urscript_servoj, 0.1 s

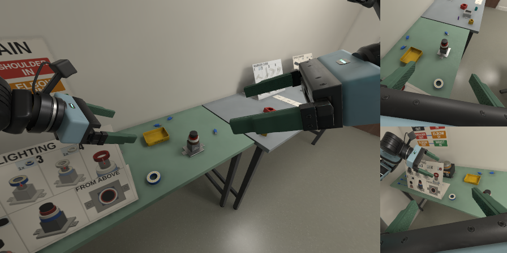R joints 93 43 -24 136 -87 81 27, 356 -102 441, 42 78 -47, 89 -46 2, 110. L joints 89 57 -42 133 77 -76 -160, 453 167 336, 59 -51 -63, -73 -67 -14, 110. Torso joints 464. Base. Camera 160 -4 547, 80 -3 -60, -4 -100 0
servoj([1.6314, 0.7568, -0.4265, 2.3758, -1.5182, 1.4148, 0.4626]) # right
rq_move(0) # right
servoj([1.5527, 0.9890, -0.7278, 2.3144, 1.3448, -1.3257, -2.8012]) # left
rq_move(0) # left
set_torso([0.464])
set_base([0.000, 0.000, 0.0000])

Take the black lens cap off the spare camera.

servoj([1.6342, 0.7545, -0.4284, 2.3746, -1.5187, 1.4158, 0.4637]) # right
servoj([1.5525, 0.9906, -0.7264, 2.3136, 1.3471, -1.3245, -2.8031]) # left
set_base([0.024, -0.001, 0.0901])
